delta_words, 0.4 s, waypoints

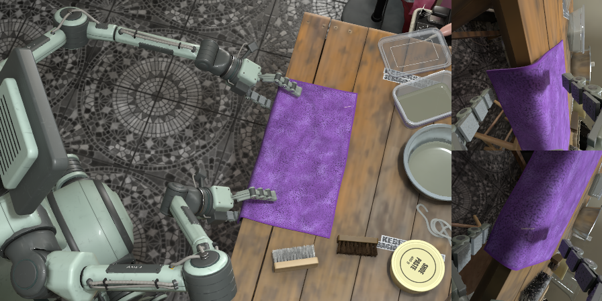R 56 1631 578, 77 62 15, 60 -79 12, 116. L 135 1644 872, 83 50 -25, 48 -86 -15, 116. Camera 2329, -1 91 41, 100 1 0

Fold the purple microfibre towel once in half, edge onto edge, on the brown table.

R left 23 up 21 near 2 tipaway 0 close 45 L left 18 up 18 away 6 tipaway 0 close 56
